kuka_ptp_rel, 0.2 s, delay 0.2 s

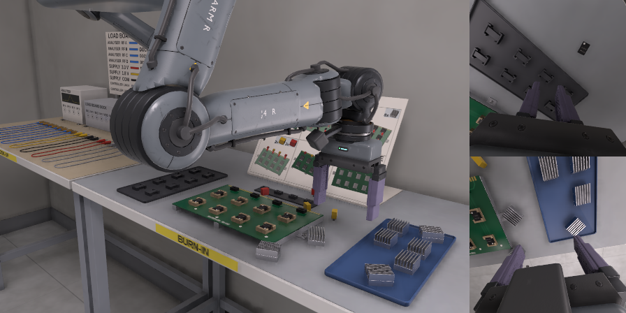R joints -31 -3 8 130 13 -99 -21, 247 -304 123, 0 0 -100, 0 -100 0, 94. L joints 66 56 -106 102 -57 -20 73, 373 309 79, 0 0 -100, 86 51 0, 30. Torso joints 630. Base. Camera -408 -631 403, 71 65 -26, 68 -74 1

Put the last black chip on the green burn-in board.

R: PTP_REL {A1 0.01, A2 0.01, A3 0.03, A4 0.04, A5 0.00, A6 -0.05, A7 -0.02}
L: PTP_REL {A1 1.15, A2 1.87, A3 -2.98, A4 -4.32, A5 3.36, A6 3.32, A7 -10.22}
